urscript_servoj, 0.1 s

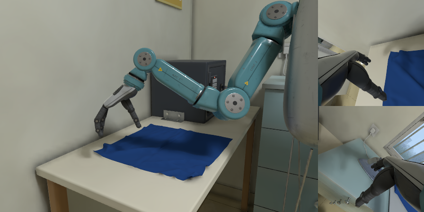R joints 124 1 -87 105 -100 96 -76, 403 76 1115, -1 0 -100, 100 0 -1, 96, tips 15 -12 123, 21 106 124, 4 106 125. L joints -22 13 123 97 9 -94 18, -239 627 866, 5 -9 -99, 70 -71 10, 96, tips 15 12 123, 21 -106 124, 4 -106 125. Torso joints 284. Camera -757 176 1091, 84 50 -23, 51 -86 -1
servoj([2.1629, 0.0124, -1.5155, 1.8341, -1.7436, 1.6704, -1.3340]) # right
rq_move(0) # right
set_thumb([0.015, -0.012, 0.123]) # right
set_index([0.021, 0.106, 0.124]) # right
set_middle([0.004, 0.106, 0.125]) # right
servoj([-0.3812, 0.2289, 2.1461, 1.7005, 0.1626, -1.6377, 0.3196]) # left
rq_move(0) # left
set_thumb([0.015, 0.012, 0.123]) # left
set_index([0.021, -0.106, 0.124]) # left
set_middle([0.004, -0.106, 0.125]) # left
set_torso([0.284])

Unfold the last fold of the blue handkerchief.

servoj([-0.4447, 0.1907, 2.2168, 1.7240, 0.3358, -1.6876, 0.1603]) # left
set_index([0.021, -0.106, 0.125]) # left
